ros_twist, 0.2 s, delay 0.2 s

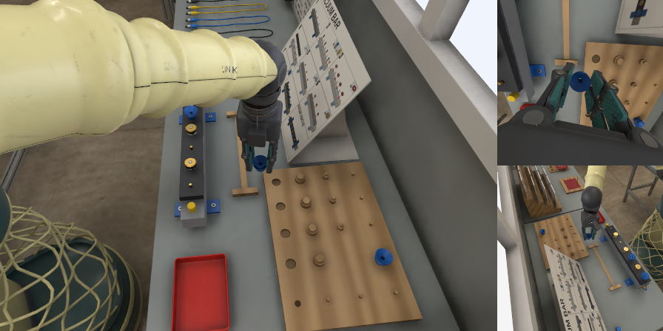R 727 -334 122, 1 -1 -100, 75 -66 1, 30. Camera 485 -692 668, 31 52 -80, 84 -54 -3

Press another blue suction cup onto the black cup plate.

twist: {linear: {x: -0.131, y: 0.186, z: 0.037}, angular: {x: 0.01, y: 0.00, z: 0.08}}
gripper: {position: 0.021}
